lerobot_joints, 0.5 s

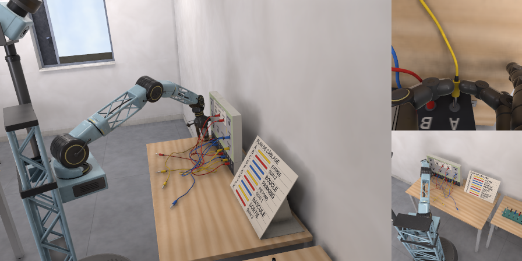R joints -11 64 18 57 -27 55 -38, 943 266 32, 16 -6 -98, 34 94 0, 6, tips 0 -16 159, 30 95 177, 0 13 161, -30 94 176. Torso joints 471. Base. Camera -82 -1439 888, 45 81 -37, 86 -51 -7
{"j1.pos": -10.6, "j2.pos": 64.1, "j3.pos": 17.6, "j4.pos": 57.3, "j5.pos": -27.2, "j6.pos": 54.7, "j7.pos": -37.7, "grip.pos": 4, "thumb_x.pos": 0.0, "thumb_y.pos": -15.9, "thumb_z.pos": 158.6, "index_x.pos": 30.3, "index_y.pos": 94.7, "index_z.pos": 176.7, "middle_x.pos": 0.0, "middle_y.pos": 13.1, "middle_z.pos": 160.7, "ring_x.pos": -30.3, "ring_y.pos": 94.4, "ring_z.pos": 176.4, "t1.pos": 470.8, "forward.pos": 0.0, "left.pos": 0.0, "turn_left.pos": 0.0}

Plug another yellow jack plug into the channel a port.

{"j1.pos": -10.6, "j2.pos": 63.0, "j3.pos": 17.3, "j4.pos": 58.2, "j5.pos": -27.8, "j6.pos": 53.4, "j7.pos": -38.0, "grip.pos": 0, "thumb_x.pos": 0.0, "thumb_y.pos": -2.5, "thumb_z.pos": 149.9, "index_x.pos": 30.3, "index_y.pos": 94.5, "index_z.pos": 176.8, "middle_x.pos": 0.0, "middle_y.pos": -8.8, "middle_z.pos": 146.8, "ring_x.pos": -30.3, "ring_y.pos": 94.5, "ring_z.pos": 176.3, "t1.pos": 470.9, "forward.pos": 0.0, "left.pos": 0.0, "turn_left.pos": 0.0}
